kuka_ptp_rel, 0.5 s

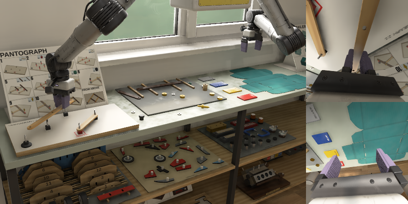R joints -36 17 35 133 34 -106 -12, 164 -447 189, 0 0 -100, 0 -100 0, 94. L joints -60 49 27 95 63 -55 -65, 93 627 89, 1 0 -100, 75 66 0, 21. Torso joints 501. Base. Camera -1130 929 600, 80 -47 -38, -50 -87 2

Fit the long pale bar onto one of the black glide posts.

R: PTP_REL {A1 -0.07, A2 -0.02, A3 0.04, A4 0.06, A5 0.02, A6 -0.01, A7 -0.01}
L: PTP_REL {A1 3.58, A2 -2.76, A3 2.72, A4 -4.71, A5 0.29, A6 -3.26, A7 -5.46}
L: GRIP(0.0)
